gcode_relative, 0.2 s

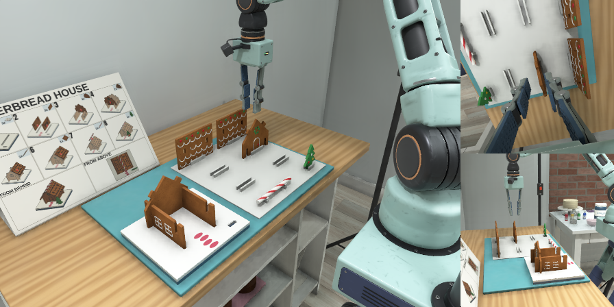R 547 -157 189, 0 1 -100, 100 -1 0, 28. Base. Camera -48 572 579, 59 -63 -51, -74 -68 -2

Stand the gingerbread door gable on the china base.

G91 G1 X2.3 Y-18.6 Z-20.0
